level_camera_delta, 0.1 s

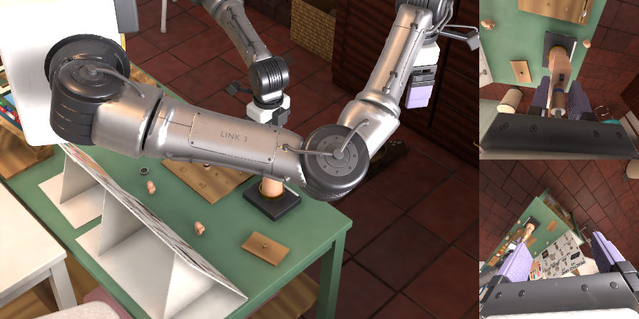R 290 790 1013, 0 100 0, 14 0 -99, 94. L 50 1131 1259, 0 100 0, 73 0 69, 30. Camera 1350, -1 69 72, 100 2 0

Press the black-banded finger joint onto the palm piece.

R500500500 L499481500500500500500
